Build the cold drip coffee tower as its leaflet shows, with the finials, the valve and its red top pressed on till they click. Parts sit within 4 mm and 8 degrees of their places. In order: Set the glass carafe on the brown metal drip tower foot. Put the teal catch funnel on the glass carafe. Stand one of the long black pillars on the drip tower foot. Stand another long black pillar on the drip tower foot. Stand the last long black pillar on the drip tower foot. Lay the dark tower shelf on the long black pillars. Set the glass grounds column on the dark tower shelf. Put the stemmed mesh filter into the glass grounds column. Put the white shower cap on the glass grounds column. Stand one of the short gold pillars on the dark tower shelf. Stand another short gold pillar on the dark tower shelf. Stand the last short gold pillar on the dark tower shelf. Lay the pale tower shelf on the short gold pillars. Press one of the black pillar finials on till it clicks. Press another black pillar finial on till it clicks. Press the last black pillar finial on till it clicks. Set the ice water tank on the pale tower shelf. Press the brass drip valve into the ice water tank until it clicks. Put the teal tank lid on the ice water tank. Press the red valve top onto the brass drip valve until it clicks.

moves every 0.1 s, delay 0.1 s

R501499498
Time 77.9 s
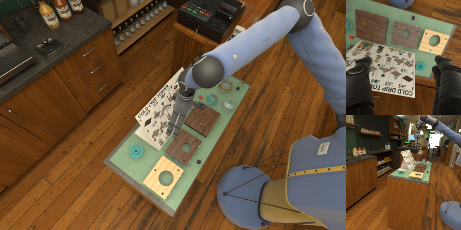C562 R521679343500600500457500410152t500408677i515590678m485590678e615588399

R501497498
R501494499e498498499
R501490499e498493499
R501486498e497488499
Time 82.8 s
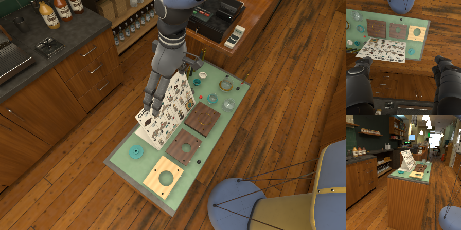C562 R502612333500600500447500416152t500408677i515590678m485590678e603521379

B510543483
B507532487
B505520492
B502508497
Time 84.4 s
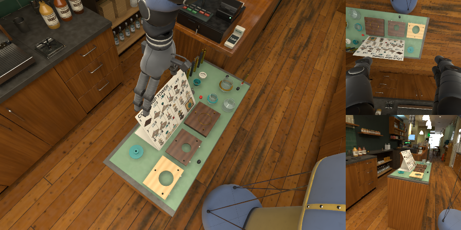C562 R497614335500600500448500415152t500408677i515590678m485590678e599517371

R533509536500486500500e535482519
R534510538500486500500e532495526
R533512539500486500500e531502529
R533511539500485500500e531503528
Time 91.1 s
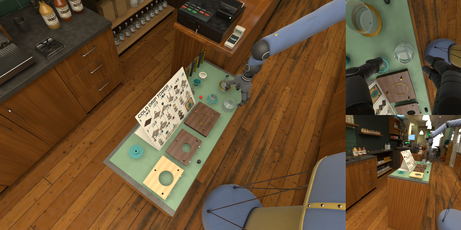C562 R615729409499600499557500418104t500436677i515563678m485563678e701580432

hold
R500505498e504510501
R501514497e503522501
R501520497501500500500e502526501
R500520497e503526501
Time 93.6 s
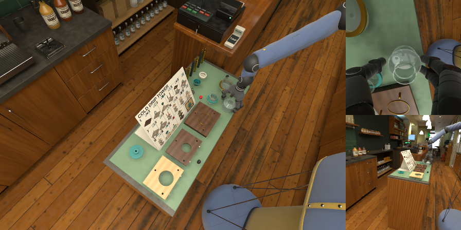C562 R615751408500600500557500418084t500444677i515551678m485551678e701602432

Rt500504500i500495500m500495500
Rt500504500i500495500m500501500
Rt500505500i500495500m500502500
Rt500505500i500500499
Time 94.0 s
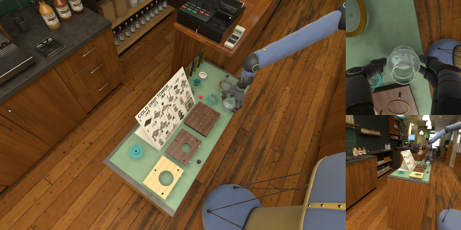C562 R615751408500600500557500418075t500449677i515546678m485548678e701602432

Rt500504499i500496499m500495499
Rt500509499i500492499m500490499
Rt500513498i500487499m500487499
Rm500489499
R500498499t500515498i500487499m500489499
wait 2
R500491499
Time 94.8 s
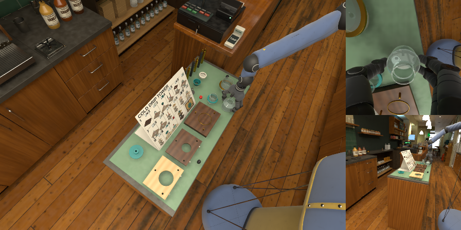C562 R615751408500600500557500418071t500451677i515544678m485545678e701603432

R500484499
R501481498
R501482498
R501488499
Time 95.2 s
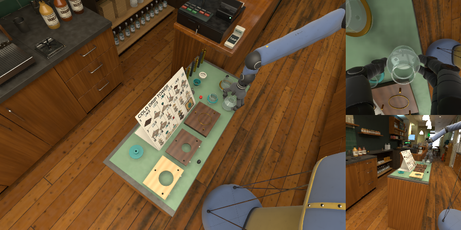C562 R615745408499600500557500418071t500451677i515544678m485545678e703601432

hold
hold
hold
R498488497
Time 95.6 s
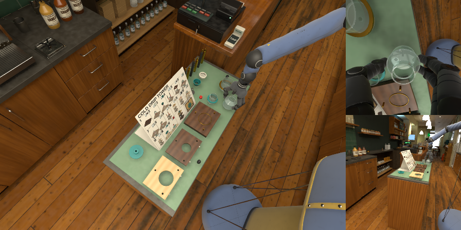C562 R615743408499600500557500418071t500451677i515544678m485545678e704600432

R495478495
R483477487
R470481478e468495502
R462486472500499499500e455494502
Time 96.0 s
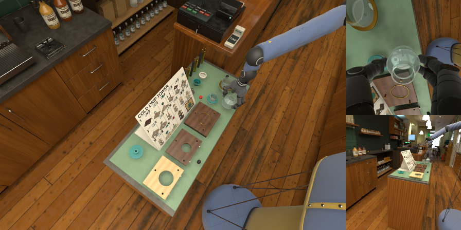C562 R609736405499600500557500418071t500451677i515544678m485545678e702598432

R458490470e450497500
R457492470500500499500e449499498
R458492470
R459493469
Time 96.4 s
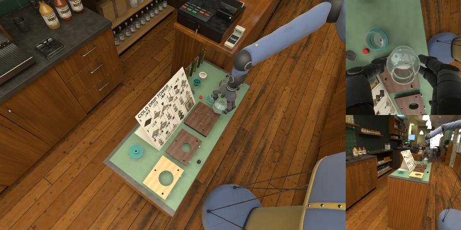C562 R590732393500600500557500418071t500451677i515544678m485545678e679596433

R460497470
R467508476500500500500e458507491
R476521482
R487523490500500500500
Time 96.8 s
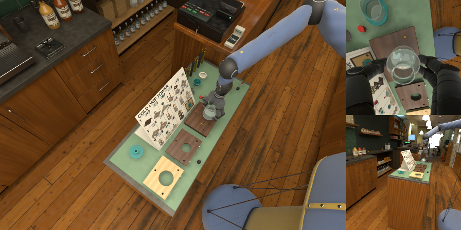C562 R574735382501600500557499418071t500451677i515544678m485545678e657598430

R496517497
R501509498
R501501499
hold
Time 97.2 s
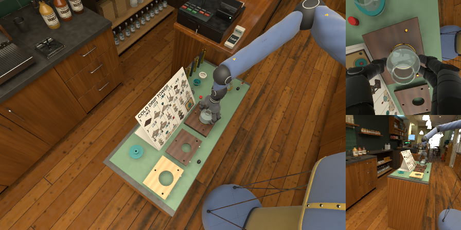C562 R572742380501600500557499418071t500451677i515544678m485545678e652603428

R500498498
hold
hold
R500502499
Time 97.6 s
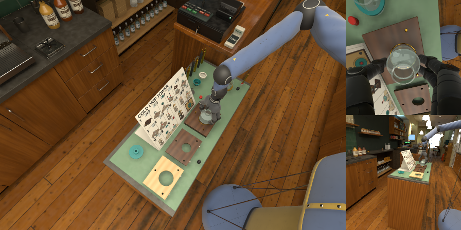C562 R572742380501600500557499418071t500451677i515544678m485545678e652603428

R501505499
R501506499
R500506498
hold
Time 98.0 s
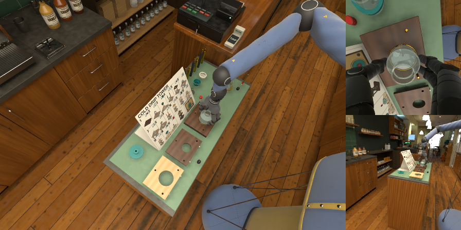C562 R572745381501600500557499418071t500451677i515544678m485545678e651605428

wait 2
Rt500507499i500494499m500494499
Rt500500501i500500501m500500501
Rt500499500i500502500m500502500
Rt500497500i500503500m500503500
Rt500497500i500504500m500504500
Rt500492500i500509500m500508500
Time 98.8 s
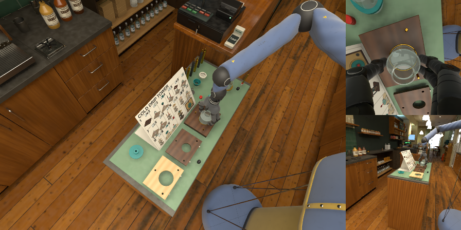C562 R572745380501600500557499418075t500449677i515546679m485547678e651605428

Rt500491500i500511500m500511500
Rt500494500
hold
hold
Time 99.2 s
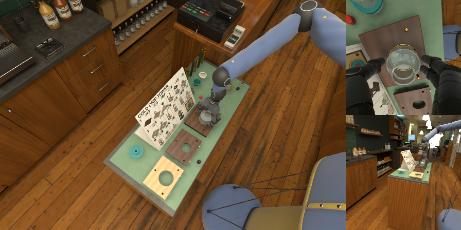C562 R572745380501600500557499418093t500441677i515557679m485557678e651605428

R500492499
R500482499
R501469500
R501459502e507476503
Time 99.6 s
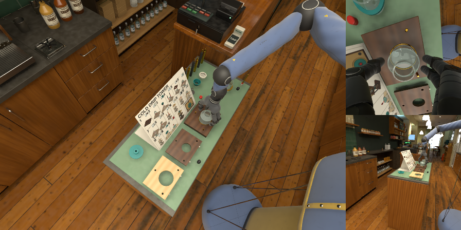C562 R571741380501600500557499418095t500440677i515558679m485558678e652603428

R499456510500502499500
R498460522500504499500t500501500m500499500
R497474533500508500500t500503500i500499500m500498500
R495491543500513500500t500507500i500496500m500495500
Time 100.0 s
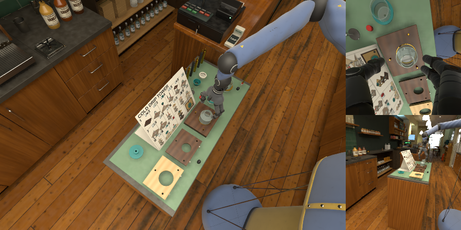C562 R571724386501600500555499416095t500440677i515558679m485558678e658593430

R494505548500515499500t500501500i500500499m500499500e509504502
R494513548500514500500t500504500i500496500m500496500e506507502
R495516547501513500500t500499500i500498500m500499500e504510501
R496516547501513501500t500504500i500497500m500497500e503510501
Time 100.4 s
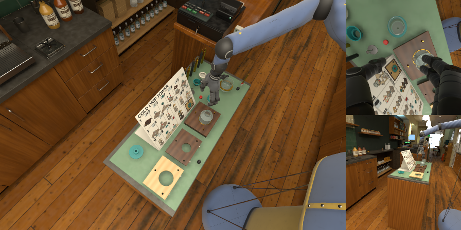C562 R569725407501600498536498407089t500444677i515556678m485555678e663593431

R495516547501513501500t500499500i500500499m500499500
R495516547502513501500t500504500i500497500m500496500
R494517547502513501500t500500499i500499500m500499500
R494516547501513501500t500505499i500496500m500497500
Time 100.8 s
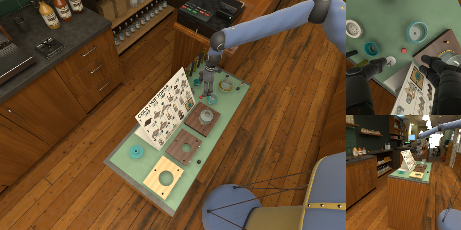C562 R567733429501600499517499401085t500446677i515554678m485553678e663597431

R495516545501512501500t500500499i500499500m500499500
R496515542502511501500t500500501
R496511534502509500500t500499501i500499500e486510495
R497507522501507500500e485508496
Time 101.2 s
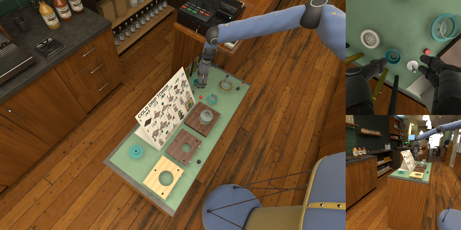C562 R566741450500600499498499400081t500448676i515551678m485551678e660603430

R498503513
hold
hold
hold
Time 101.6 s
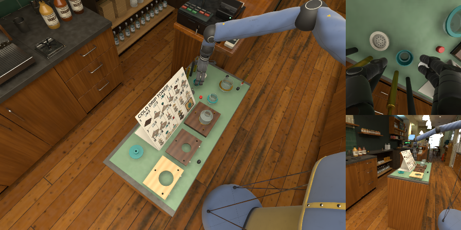C562 R565743457500600499492499400081t500448677i515551678m485551678e657605429

R500499498
R500506498501501500500
R499512498
R500516498
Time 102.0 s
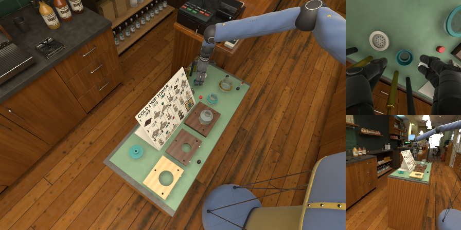C562 R565744457500600500491500400081t500448677i515551678m485551678e656605429

R500518498
R500516499501500501500
R501512498
hold
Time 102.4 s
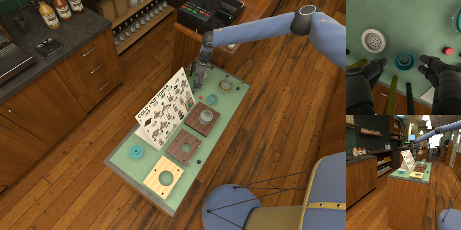C562 R564753457500600500491500400081t500448677i515551678m485551678e654610428

R501499499
R500498499
Rt500504500i500496500m500496500
Rt500505500i500495500m500495500
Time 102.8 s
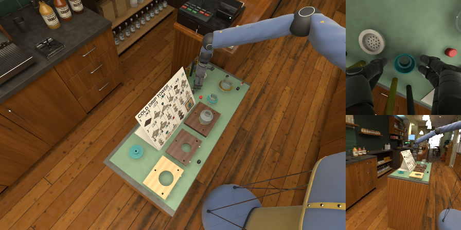C562 R564754457500600501491501400080t500448677i515551678m485551678e654611428

Ri500495500m500495500
Rt500505500i500495500m500495500
Rt500505500i500495500m500495500
Rt500505500i500495500m500495500
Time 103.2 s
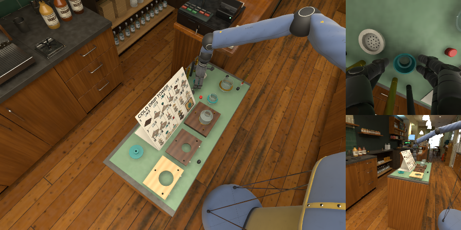C562 R564754457500600501491501400069t500454677i515545678m485545678e654611428

Rt500505500i500495500m500495500
Rt500505500i500495500m500495500
Rt500505500i500495500m500495500
Rt500506500i500495500m500495500
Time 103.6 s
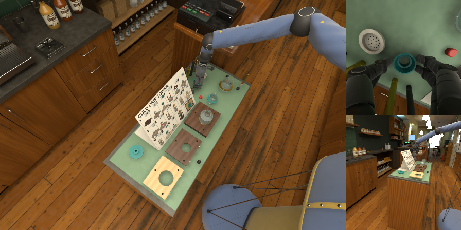C562 R564754457500600501491501400057t500460677i515539678m485540678e654611428

Rt500506500i500495500m500495500
Rt500506500i500495500m500495500
Rt500506500i500495500m500495500
Rt500506500i500495500m500495500
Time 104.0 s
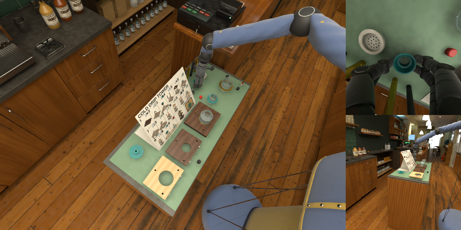C562 R564754457500600501491501400045t500466677i515534678m485534678e654611428

Rt500503499i500499500m500498500
Rt500507498i500496499m500495499
Rt500511496i500492498m500492498
Rt500512496i500490497m500490497
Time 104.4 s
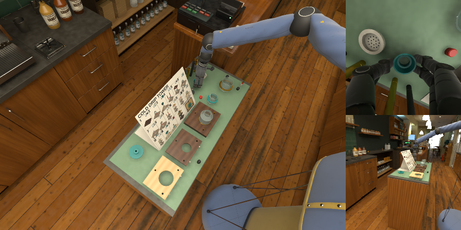C562 R564754457500600501491501400042t500469677i515533678m485533679e654611428

Rt500512496i500489497m500489497
hold
Ri500490498m500490498
R501497499
R501491499
R500484498
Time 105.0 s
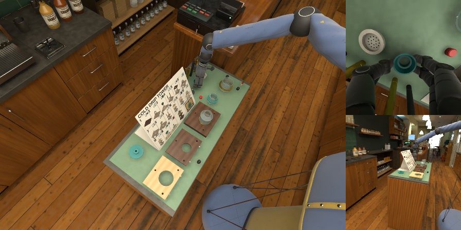C562 R565754457500600501491501400040t500470676i515532678m485532678e654611428

R500481498
R500482498
R500489498
hold
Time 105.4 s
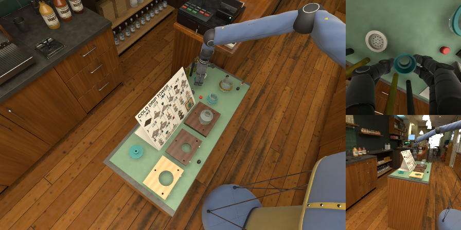C562 R565748457499600501491501400040t500470676i515532678m485532678e657608429

hold
R500488497e495494500
R501478493
R503475480
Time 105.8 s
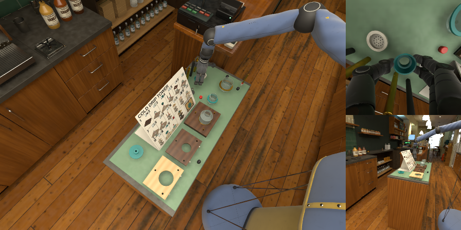C562 R564745456500600501491501400040t500470676i515532678m485532678e657606429

R506477465499500499500
R506480456
R505484451
R505486449499500499500
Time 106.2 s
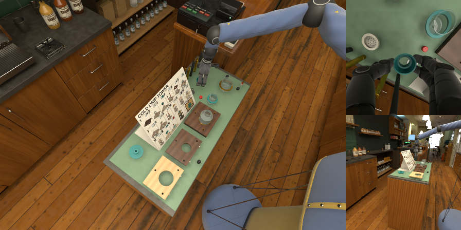C562 R566736443500600501491501400040t500470676i515532678m485532678e662601430

R506486450498500499500e501497501
R505486450e500495500
R506486448498500499500e499498500
R506486449e497498499
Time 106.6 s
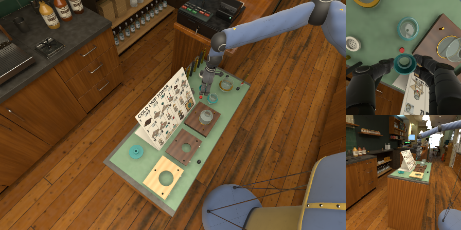C562 R568730421500600500491500400040t500470676i515532678m485532678e665598431

R507487448e495501499
R505484449498500499500e494497499
R507489448e490501498
R504488453e491500498
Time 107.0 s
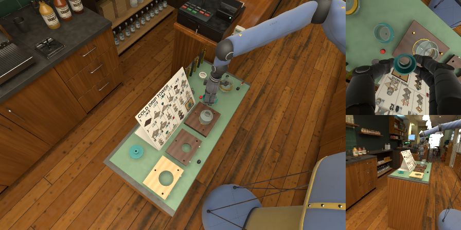C562 R570724399501600498491498400040t500470676i515532678m485532678e663597431

R504492459e488500497
R504503472
R501510486
R501508494
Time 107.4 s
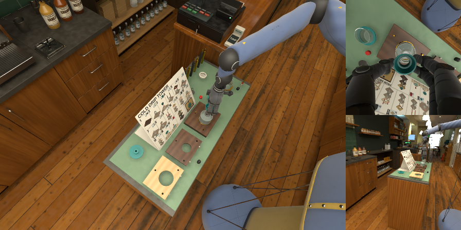C562 R571722382501600498491498400040t500470676i515532678m485532678e659597430

R501501498499500500500
R500498499499500500500
hold
R500499498
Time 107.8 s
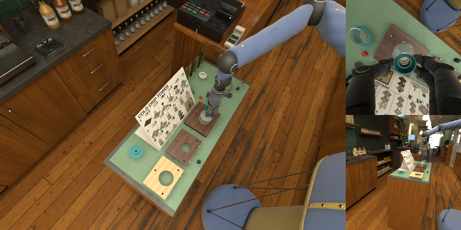C562 R571725381502600497491497400040t500470676i515532678m485532678e658599430

R501502498
R501506499
R500508499
R500508498
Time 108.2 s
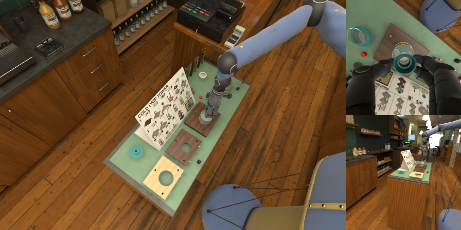C562 R572726381502600497491497400040t500470676i515532678m485532678e658600430

R500508498
R500507499
hold
R501500498
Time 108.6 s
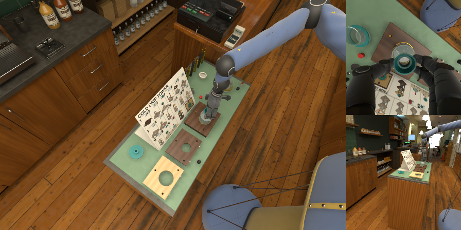C562 R571730381502600496491497400040t500470676i515532678m485532678e657602429

hold
hold
R500498499t500508498i500493498m500493498
R500497499t500503500i500498500m500498500
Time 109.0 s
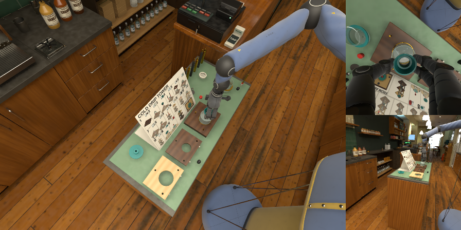C562 R572731381502600497491497400039t500470676i515531678m485531678e657602429

Rt500499500i500501500m500501500
Rt500498500i500502500m500502500
Rt500497500i500503500m500503500
Rt500496500i500504500m500504500
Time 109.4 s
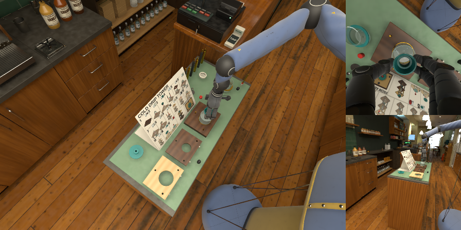C562 R572731381502600496491497400042t500468676i515533678m485533678e658602429

Rt500487500i500512500m500512500
Rt500487500
hold
hold
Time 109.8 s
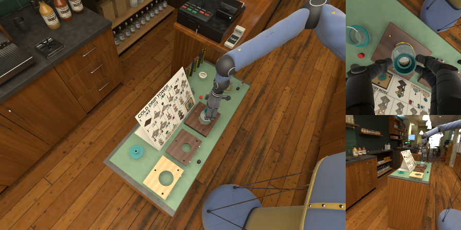C562 R572730381502600497491497400062t500458676i515542678m485542678e658602429

R500492499
R499483500t500501500i500499500m500499500
R494479510500495500500m500499500
R488480522501489500500m500498500
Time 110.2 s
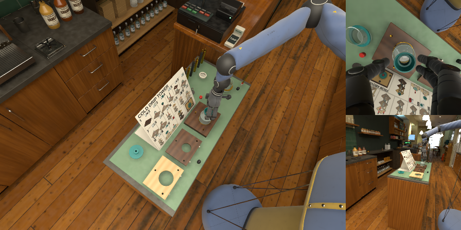C562 R571727381501600497491497400069t500454676i515545678m485545678e658601429

R484480531501486500500t500502500i500498500e498484500
R481480536501484500500t500501500i500499500m500499500e497482500
R480480537500483501500t500501500i500499500m500499500e497484500
R480479537501483501500t500505500i500496500m500495500
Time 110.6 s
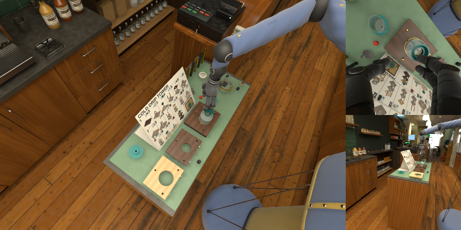C562 R565719395502600497512497401066t500455676i515544678m485543678e657593430

R480476538501483501500t500504500i500495500
R481481536501483500500i500497500m500497500e489483497
R480479537502484500500e487479496
R480479536502484501500t500502500i500499500m500498500e486483495
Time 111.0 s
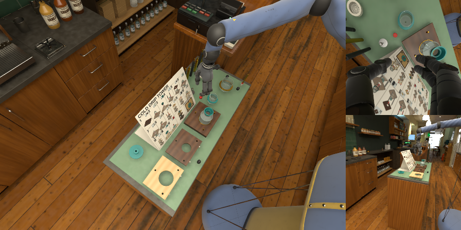C562 R556710413501600497537497407058t500459676i515540678m485539678e655586429

R481479536501483501500t500505499i500496499m500496499
R480478537501483501500t500504500i500495500m500495500
R481480537502484500500t500504500i500495500m500496500
R480479537502484501500t500501500i500500501m500499500
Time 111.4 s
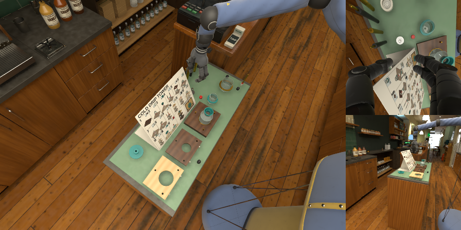C562 R548701430501600498560498420052t500463676i515537678m485536678e649579427

R481484533501483501500t500505500i500497500m500497500
R485491530501483501500t500503500i500497500m500497500
R488505523502488501500t500503499
R491519517502494500500t500500501i500499500m500499500e480512493
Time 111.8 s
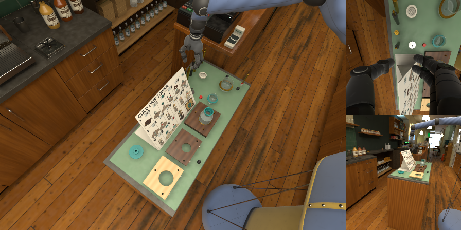C562 R540695446500600499579499438044t500467676i515534678m485533678e641575424

R495524508t500502500i500498500m500498500e482515494
R498520501t500499501i500499500m500499500e490514497
R501511499501500501500
R502503498t500499500m500501500
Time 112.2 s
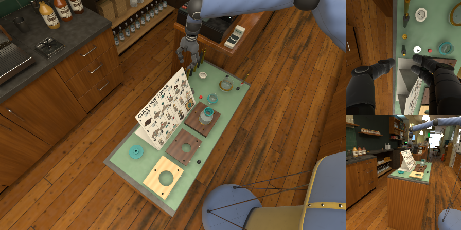C562 R537705451501600500582499443041t500468676i515532678m485531678e635579422

hold
hold
hold
hold
